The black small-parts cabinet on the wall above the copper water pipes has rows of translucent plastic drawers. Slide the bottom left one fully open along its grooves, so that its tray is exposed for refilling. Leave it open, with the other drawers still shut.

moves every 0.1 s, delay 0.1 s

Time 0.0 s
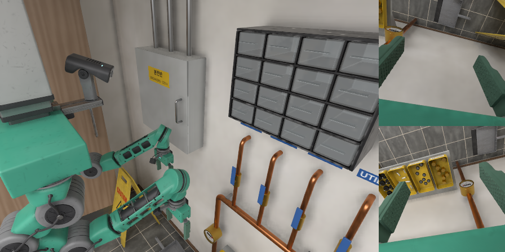C528 R491696398500600500436500577104e409668365 L469696479500600500435500576104e383668464

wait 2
R501500498499499499500
R504499496499498498500
R506497493498496497500
R509496490497495496500
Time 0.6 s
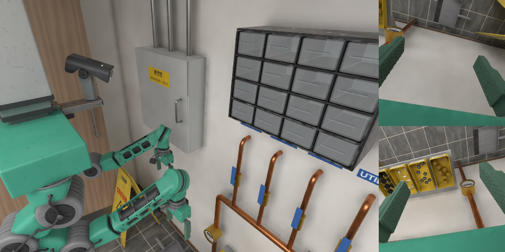C528 R492696397502600498434503575104e409669365 L469696479500600500435500576104e383668464

R512494487495493495500
R515493484494492494500
R517491481493490493500
R519489479491489492500e499499500
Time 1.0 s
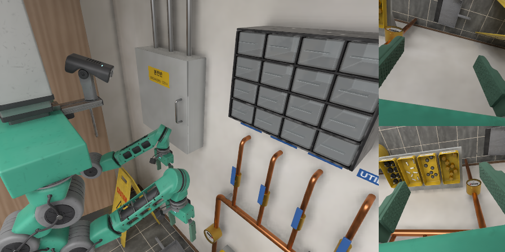C528 R498693390511599491426514566104e410669365 L469696479500600500435500576104e383668464

R522486477490488490500
R524483474488487490500
R526480472487486489500e500500500
R528475470485485489500
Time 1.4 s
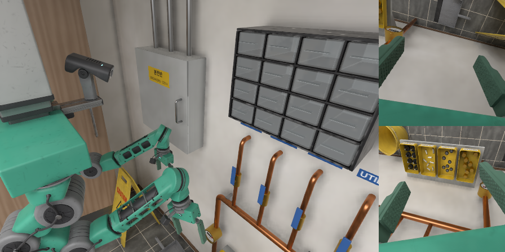C528 R508686380527594479419534548104e410669365 L469696479500600500435500576104e383668464

R529471469483484488500
R531466468481484488500e500501500
R531461467479484487500
R531455466476484487500
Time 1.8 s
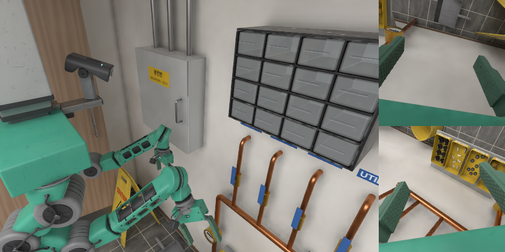C528 R520672367548580465419556517104e411669366 L469696479500600500435500576104e383668464

R529450467474484487500e499501500
R527443468472484487500
R524438470470485487500
R521433472468487488500
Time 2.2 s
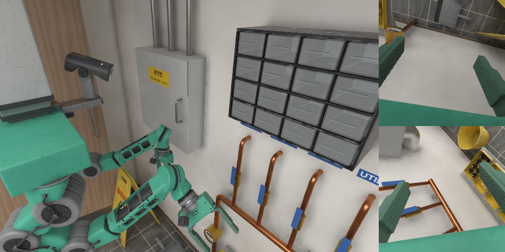C528 R531650354570554452431568475104e411670366 L469696479500600500435500576104e383668464

R517427474465489487500e500500500
R511422478463490487500
R505421483462492488500
R500417487462495486500
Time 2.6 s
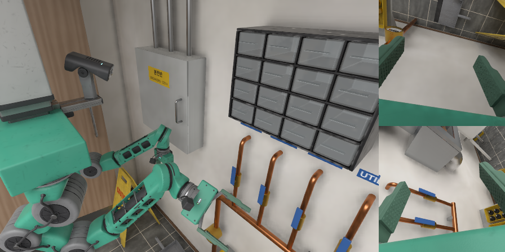C528 R536619345583514446448554434104e412670366 L469696479500600500435500576104e383668464

R495415492465498483500
R491415498470500478500
R487416504475500474500
R483420512477499472500e514505501
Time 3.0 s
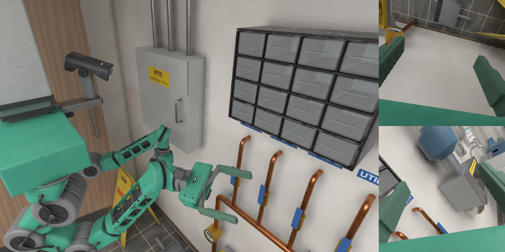C528 R533584343581468451461533414104e416672366 L469696479500600500435500576104e383668464

R478423520477497472500
R476431528476495475500
R474439535475495477500
R474448540474495479500
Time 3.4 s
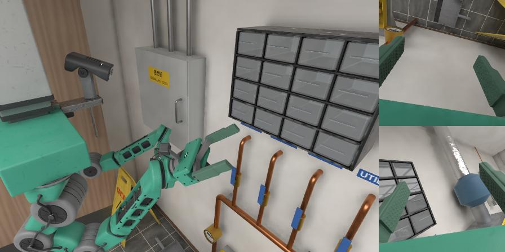C528 R524555354564428472474514404104e422674366 L469696479500600500435500576104e383668464

R475457544473494482500
R476465548472494485500
R479476550472494487500e520501498
R483485550472495490500e522502498
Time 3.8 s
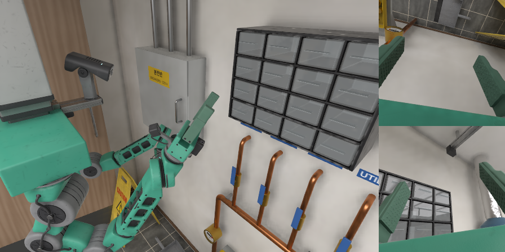C528 R514541373547412507481482403104e430675366 L469696479500600500435500576104e383668464

R488494549472496493500
R492500546472497496500e521498497
R497508543472498498500e522499496
R502514539473500500500e521498496
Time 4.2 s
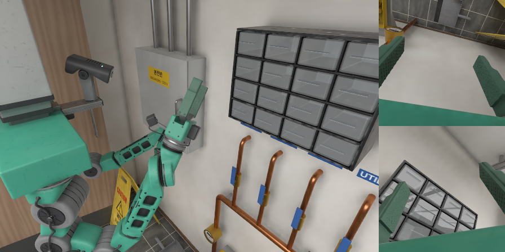C528 R510540392540419542482448417104e438675365 L469696479500600500435500576104e383669464

R506518534474501502500e519496496
R510522528475502503500e518495495
R513524522476503505500e518495495
R515526516478505506500e517495495
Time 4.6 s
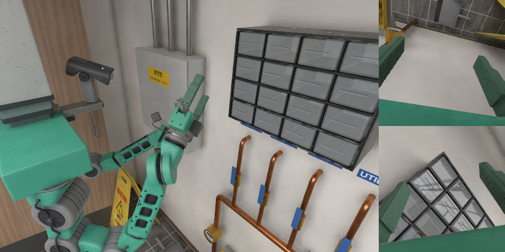C528 R514549404544440566482422441104e446673363 L469696479500600500435500576104e383669464

R516526510480506507500
R517526505481506507500e514494495
R518525501483507507500e515494495
R518524497484508507500e515495495
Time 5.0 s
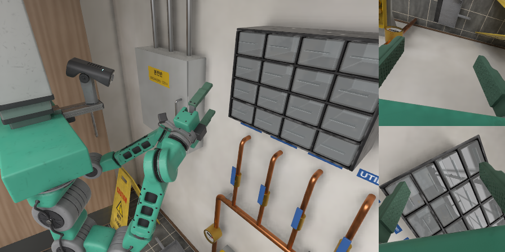C528 R521560406555463575486407465104e451671362 L469696479500600500435500576104e383669464

R517522494486508507500
R516520491487508507500e511494496
R515519490489508507500
R513516489490507506500
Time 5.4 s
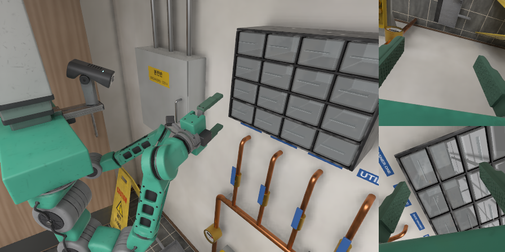C528 R527568403566483573492402484104e456669360 L469696479500600500435500576104e383669464

R511514489491507505500
R510512489493507504500
R508510490494506504500
R507508491495505503500
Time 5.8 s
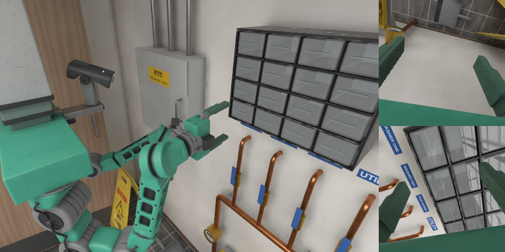C528 R532574399573495568498400495104e456667359 L469696479500600500435500576104e383669464

R505505492496503502500
R503504494498502502500
R502502497499502501500
hold
